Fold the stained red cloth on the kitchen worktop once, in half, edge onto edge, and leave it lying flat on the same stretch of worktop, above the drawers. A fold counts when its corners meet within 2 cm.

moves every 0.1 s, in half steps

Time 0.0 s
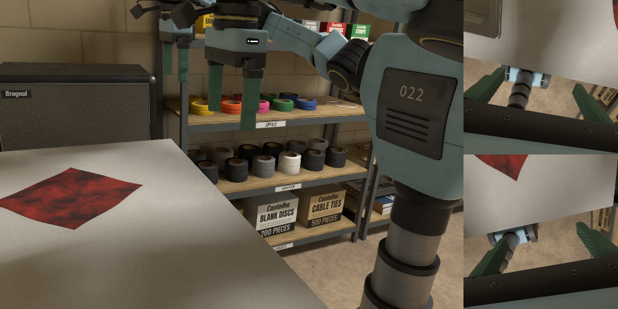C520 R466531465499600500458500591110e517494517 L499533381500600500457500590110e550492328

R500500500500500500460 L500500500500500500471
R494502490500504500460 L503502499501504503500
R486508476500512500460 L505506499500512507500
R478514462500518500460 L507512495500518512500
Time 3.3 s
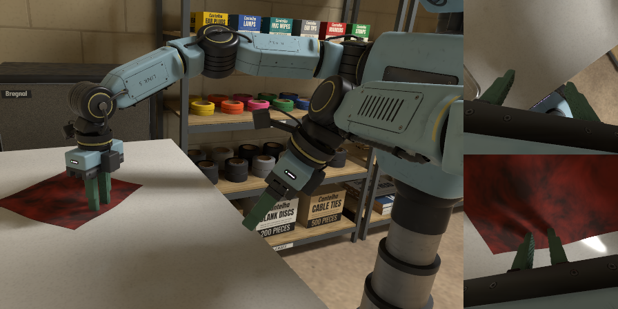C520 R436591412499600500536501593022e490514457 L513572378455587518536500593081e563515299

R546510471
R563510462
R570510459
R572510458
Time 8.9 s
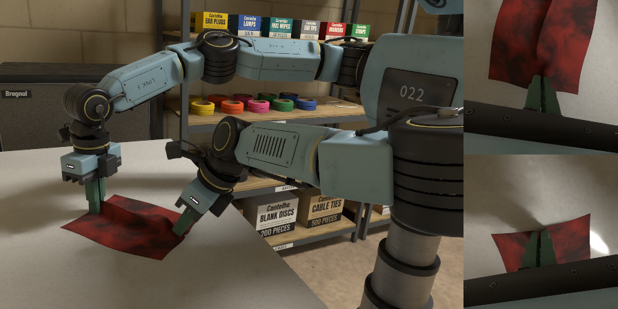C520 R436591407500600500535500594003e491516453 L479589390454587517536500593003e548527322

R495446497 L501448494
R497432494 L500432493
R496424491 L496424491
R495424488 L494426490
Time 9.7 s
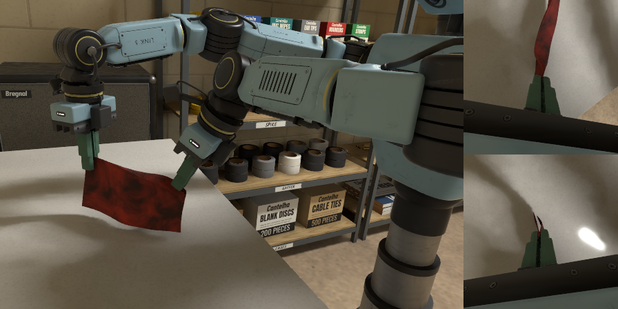C520 R435567406500600500535500593003e492505455 L479566389454587517535500594003e548514320

R517526547e498492559 L517526547
R520542553e501494563 L520542553
R520550553 L522550554
R518552552 L522554554
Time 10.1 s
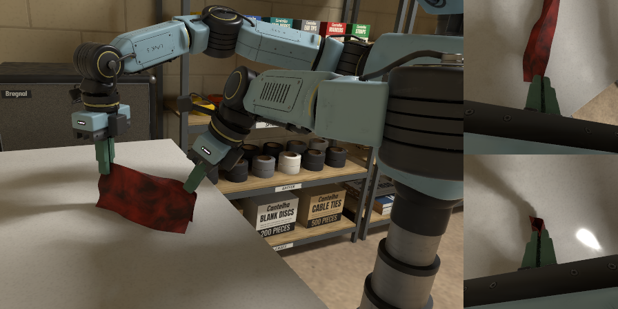C520 R439575417499600500535500593003e492504468 L483574400454587517535500594003e545517327

R519556548 L519554548
R516550541 L515550538
R511540529 L512538528
R506528517 L508528518
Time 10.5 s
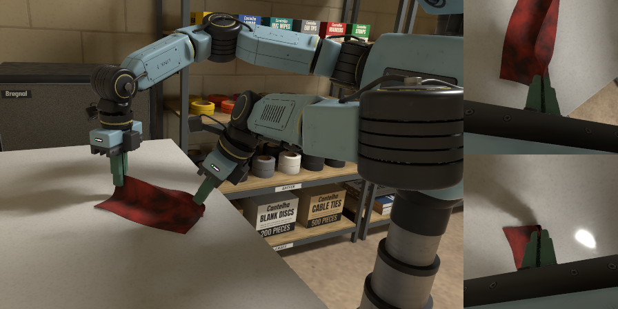C520 R442585426500600500535500593003e492507476 L486584409454587517535500594003e544523334

R502516508 L504516509
hold
R500500500
hold
R500500500500500500540 L500500500501500498540
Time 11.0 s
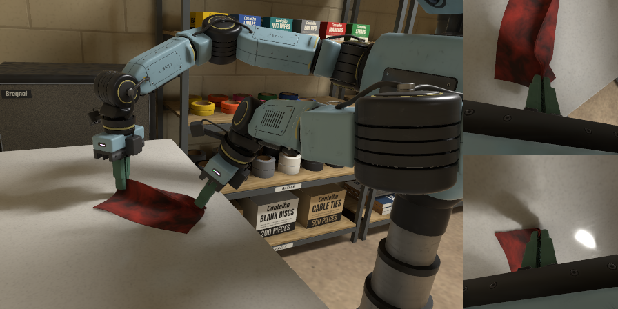C520 R443587427500600500536500593003e492508477 L487586410454587517535500594003e543524335

R502504508500500500540 L503504506501500498540
R506510517500500500540 L507508516500500500540
R512512528500500500527 L511510529499500502527
R512510535 L514510536
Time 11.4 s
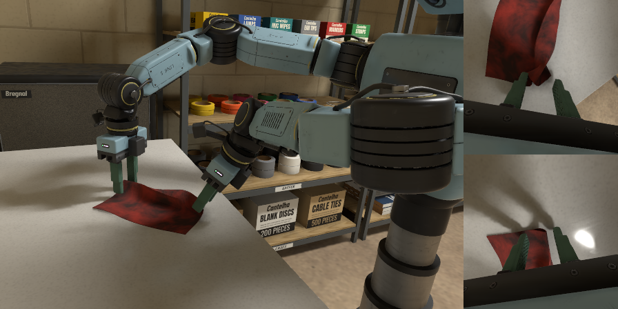C520 R444589430500600500536500593046e493509481 L488588413454587517535500594047e543525337

R514506536 L515508538
R515502534 L513502533
R510484527e511502534 L509484524
R504464516e510494527 L503468518
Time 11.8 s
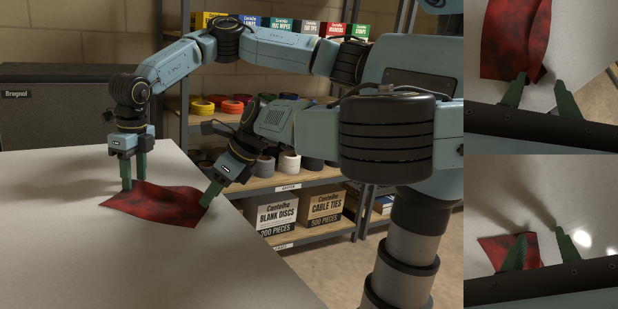C520 R447589437500600500535500594046e495508488 L491588420454587517535500594047e542525343

R497442505e506484513 L485470514501500503500
R491426495500500500540e503474499 L463480516503500506500
R485416489500500500540e502468492 L448488518504500509500
R483416490500500500540e501468487 L442488520504500509500
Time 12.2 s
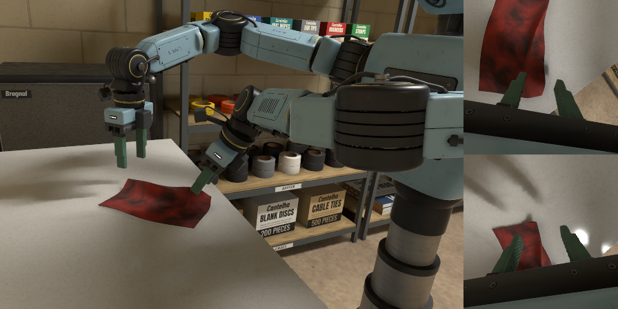C520 R445574437499600500536500593068e496503490 L484583424451585518535500594047e541524347

R484432491500500500540 L447490520504500509500
R488456493501500498527 L456494516504500509500
R492478493 L473496510
hold
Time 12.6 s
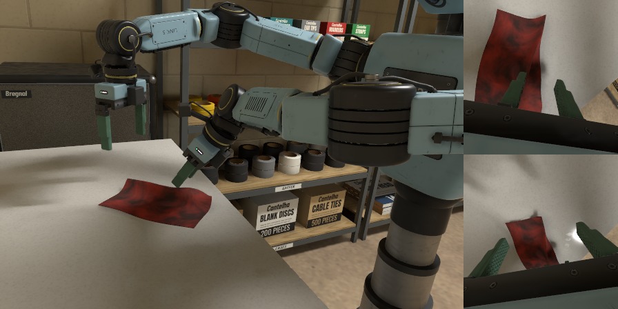C520 R443563435500600500535500593110e496500487 L475581427446582520535500594047e541524352

hold
hold
L499500518
L499504534
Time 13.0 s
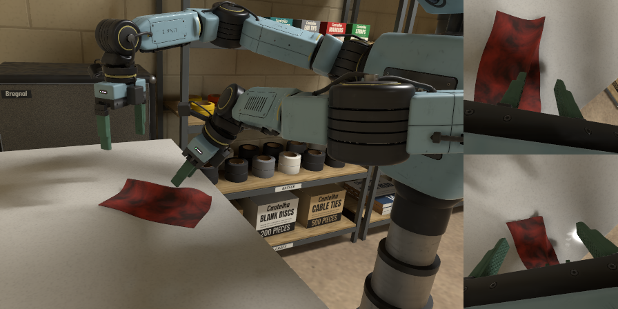C520 R442563435500600501536499593110e496500487 L474581428446582521535500594047e541525354

L501522531
L502540513
L501542503
L501532503e505528503
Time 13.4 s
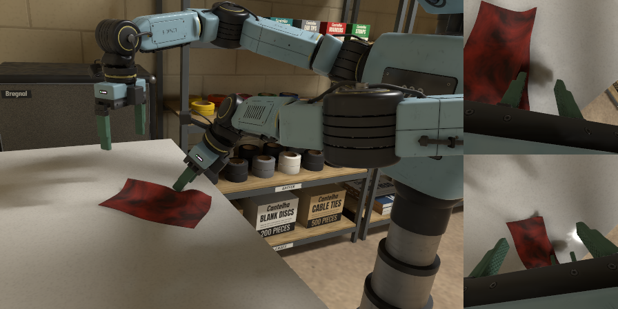C520 R443563435500600501536499593110e496500487 L475587432446582520535500594047e542528359

L502508504e502524504
L502480501e500506496
L504448493e497480482
R500500500 L509428489500500500540
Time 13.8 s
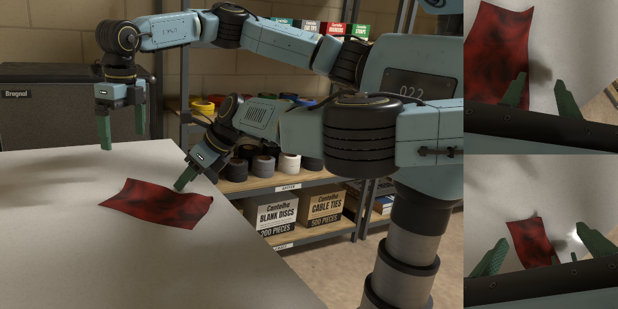C520 R443563435500600501536499593110e496500487 L475584433446582521535500594047e542530357

L512414484500500500540
L518412480500500500540
L516424479500500500540
L514442483498500499534
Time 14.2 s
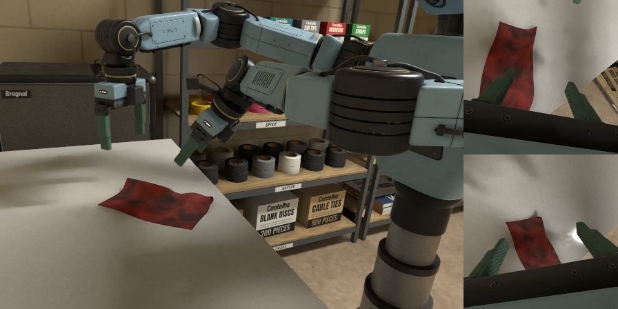C520 R442563435500600500536500593110e496500487 L478568429446582521535500594084e541519350

L508468491
L502490497500500500500
hold
hold
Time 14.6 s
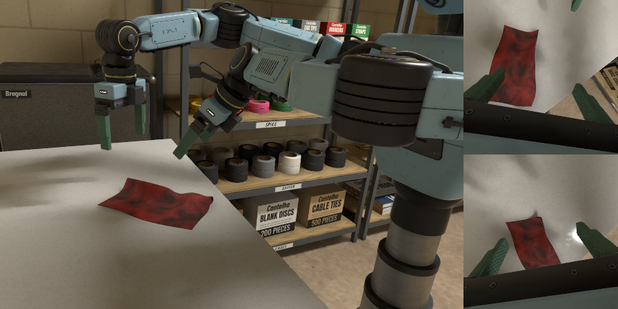C520 R442563435500600500536499593110e496500487 L480562427446582520535500594110e541517349

hold
hold
R505522499500500500462 L525520484499500495462
R510546494 L551544467495500488500
R514568492 L561566459495500485500
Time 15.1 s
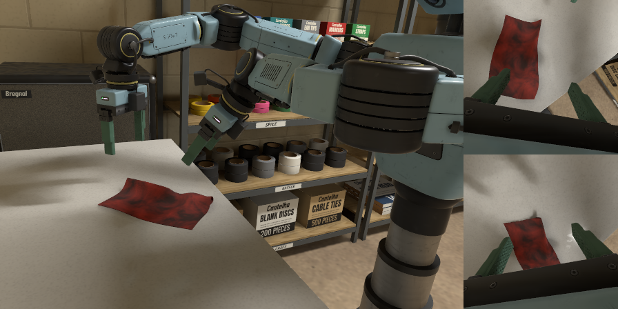C520 R444568435500600501536499593089e496502487 L485567424450584519535500594087e541518345

R511574493 L556570463495500488500e508538458
R508552498 L535546476e505528475
L512518491499500497500
hold
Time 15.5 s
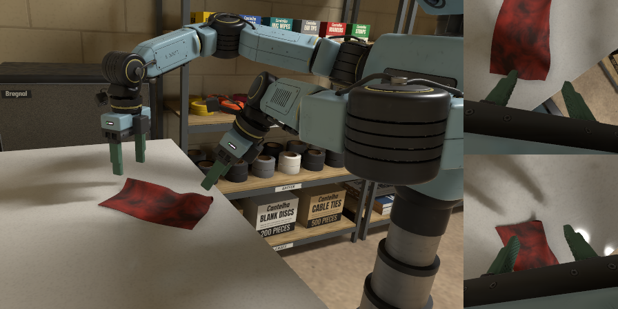C520 R445578434500600500535499593072e495506487 L493577419454587517535500594072e542523339

hold
hold
hold
R498522499499500502488 L494522506500500500488
R498542496499500502482 L488544509500500500482
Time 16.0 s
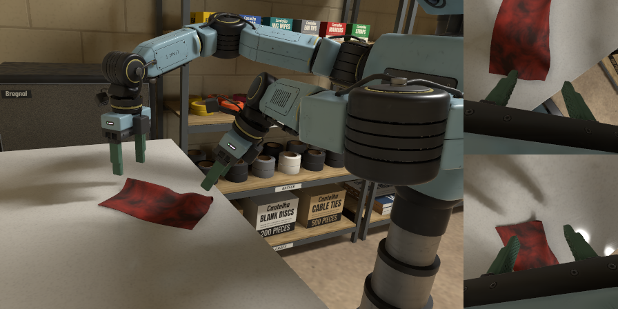C520 R445579434500600500536500593069e495506487 L492578419454587518535500594070e542524340

R497550498e494514487 L485548510
R497540498500500500497e494512487 L489538507500500500497
R501528498 L495524504
R500516500 L497516501
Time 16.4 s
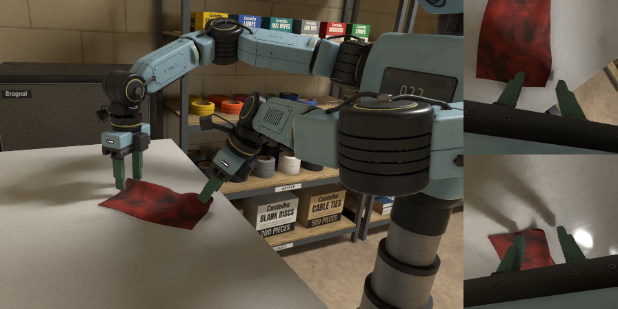C520 R445588433500600500536500593052e494510485 L490587421455587517535500594052e542529343

hold
R500502500
R500500500500500500490 L500498500500500500490
R500500500
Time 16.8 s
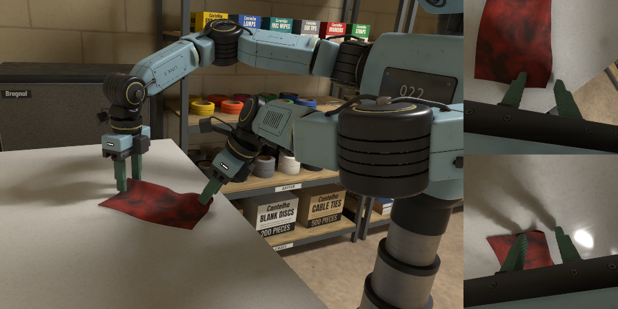C520 R445589433500600500536500593042e494510485 L490587421455587517535500594042e542529343

R500500500500500500490 L500500500500500500490
hold
R500500500500500500489 L500500500500500500489
hold
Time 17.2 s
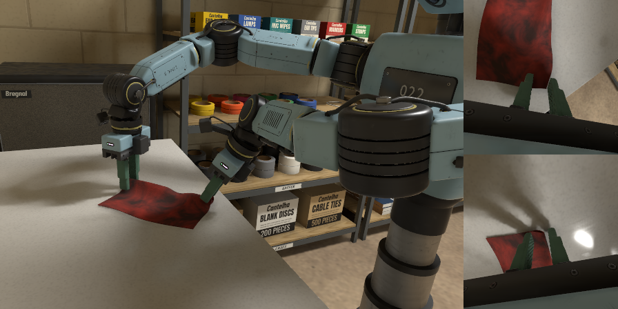C520 R445589433500600500536500593021e494510485 L490587421455587517535500594021e542529343

R500500500500500500489 L500500500500500500489
hold
R500500500500500500495 L500500500500500500495
R500500500500500500495 L500500500500500500495
